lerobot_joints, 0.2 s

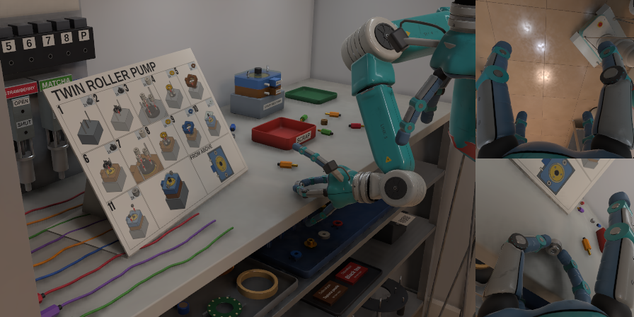R joints 101 0 -124 87 65 -108 -111, 479 -123 15, 67 -71 -24, -73 -69 0, 16, tips 0 -16 122, 83 0 118, 0 14 121, -83 0 118. L joints 88 69 -50 105 -72 112 -30, 418 280 265, 0 0 -100, 0 -100 0, 126, tips 0 73 123, 73 0 123, 0 -73 123, -73 0 123. Torso joints 408. Base. Camera 808 845 484, -18 -91 -37, -98 19 1
{"right_j1.pos": 100.9, "right_j2.pos": 0.5, "right_j3.pos": -123.5, "right_j4.pos": 86.6, "right_j5.pos": 64.7, "right_j6.pos": -108.1, "right_j7.pos": -111.0, "right_grip.pos": 13, "right_thumb_x.pos": 0.0, "right_thumb_y.pos": -15.7, "right_thumb_z.pos": 121.9, "right_index_x.pos": 83.3, "right_index_y.pos": 0.0, "right_index_z.pos": 118.2, "right_middle_x.pos": 0.0, "right_middle_y.pos": 14.1, "right_middle_z.pos": 121.3, "right_ring_x.pos": -82.9, "right_ring_y.pos": 0.0, "right_ring_z.pos": 118.2, "left_j1.pos": 87.7, "left_j2.pos": 69.0, "left_j3.pos": -49.6, "left_j4.pos": 104.6, "left_j5.pos": -71.8, "left_j6.pos": 111.9, "left_j7.pos": -29.8, "left_grip.pos": 100, "left_thumb_x.pos": 0.0, "left_thumb_y.pos": 72.7, "left_thumb_z.pos": 123.1, "left_index_x.pos": 72.8, "left_index_y.pos": 0.0, "left_index_z.pos": 123.1, "left_middle_x.pos": 0.0, "left_middle_y.pos": -72.8, "left_middle_z.pos": 123.1, "left_ring_x.pos": -72.8, "left_ring_y.pos": 0.0, "left_ring_z.pos": 123.1, "t1.pos": 407.8, "forward.pos": 0.0, "left.pos": 0.0, "turn_left.pos": 0.0}

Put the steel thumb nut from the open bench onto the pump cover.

{"right_j1.pos": 98.8, "right_j2.pos": -0.3, "right_j3.pos": -123.5, "right_j4.pos": 85.1, "right_j5.pos": 62.7, "right_j6.pos": -110.5, "right_j7.pos": -111.2, "right_grip.pos": 1, "right_thumb_x.pos": 0.0, "right_thumb_y.pos": -13.2, "right_thumb_z.pos": 120.9, "right_index_x.pos": 83.2, "right_index_y.pos": 0.0, "right_index_z.pos": 118.3, "right_middle_x.pos": 0.0, "right_middle_y.pos": 10.6, "right_middle_z.pos": 119.9, "right_ring_x.pos": -83.3, "right_ring_y.pos": 0.0, "right_ring_z.pos": 117.6, "left_j1.pos": 87.8, "left_j2.pos": 69.0, "left_j3.pos": -49.5, "left_j4.pos": 104.6, "left_j5.pos": -71.7, "left_j6.pos": 111.9, "left_j7.pos": -29.8, "left_grip.pos": 100, "left_thumb_x.pos": 0.0, "left_thumb_y.pos": 72.7, "left_thumb_z.pos": 123.1, "left_index_x.pos": 72.8, "left_index_y.pos": 0.0, "left_index_z.pos": 123.1, "left_middle_x.pos": 0.0, "left_middle_y.pos": -72.8, "left_middle_z.pos": 123.1, "left_ring_x.pos": -72.8, "left_ring_y.pos": 0.0, "left_ring_z.pos": 123.1, "t1.pos": 407.4, "forward.pos": 0.0, "left.pos": 0.0, "turn_left.pos": 0.0}
